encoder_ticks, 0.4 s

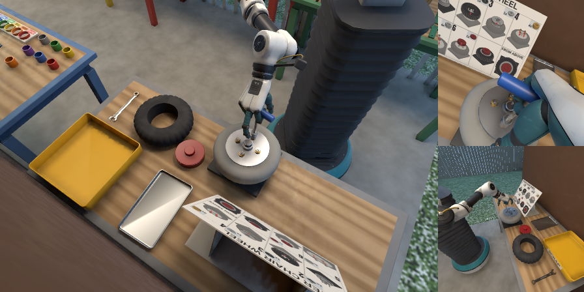R joints -14 54 118 25 -61 67, 431 -414 207, 18 21 -96, 84 -55 4, 67, tips 15 -12 123, 21 34 76, 4 106 125, -10 37 59, -21 37 54. Torso joints 462. Base. Camera 921 -519 887, -51 -3 -86, -3 100 -1
1892,2664,3396,2330,1352,2813,67,15,-12,123,21,34,76,4,106,125,-10,37,59,-21,37,54,462,0,0,2048

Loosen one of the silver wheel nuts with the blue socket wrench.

1888,2692,3417,2324,1330,2874,67,15,-12,123,21,33,76,4,107,125,-11,38,58,-20,39,49,462,0,0,2048
